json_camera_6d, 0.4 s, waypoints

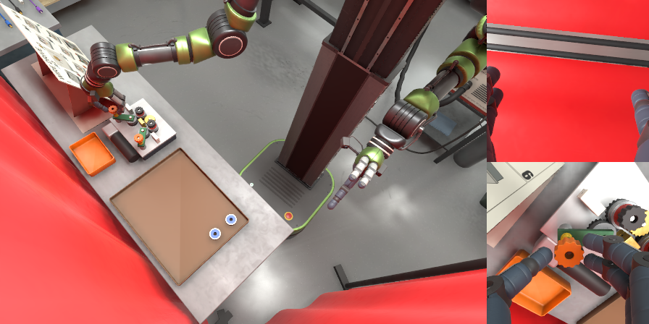R -450 -183 1039, 0 43 90, 100 -2 1, 30, tips 0 -24 146, 12 23 146, -12 23 147. L 232 70 696, -66 62 -43, -11 47 87, 126, tips 0 75 145, 12 -74 147, -12 -74 147. Base. Camera 1857, 7 -43 -90
{"right": {"position": [-0.450, -0.183, 1.039], "rotation": [-0.024, -0.904, 0.427, 1.000, -0.024, 0.006], "gripper": 0.030, "thumb": [0.000, -0.024, 0.146], "index": [0.012, 0.023, 0.146], "middle": [-0.012, 0.023, 0.147]}, "left": {"position": [0.232, 0.070, 0.696], "rotation": [-0.745, -0.622, 0.240, -0.115, 0.475, 0.873], "gripper": 0.126, "thumb": [0.000, 0.075, 0.145], "index": [0.012, -0.074, 0.147], "middle": [-0.012, -0.074, 0.147]}, "base": [0.000, 0.000, 0.000]}

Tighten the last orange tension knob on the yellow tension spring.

{"right": {"position": [-0.449, -0.183, 1.039], "rotation": [-0.023, -0.904, 0.427, 1.000, -0.023, 0.006], "gripper": 0.006, "thumb": [0.000, -0.015, 0.144], "index": [0.012, 0.016, 0.146], "middle": [-0.012, 0.016, 0.146]}, "left": {"position": [0.232, 0.070, 0.696], "rotation": [-0.745, -0.623, 0.239, -0.117, 0.475, 0.872], "gripper": 0.126, "thumb": [0.000, 0.075, 0.145], "index": [0.012, -0.074, 0.147], "middle": [-0.012, -0.074, 0.147]}, "base": [0.000, 0.000, 0.000]}
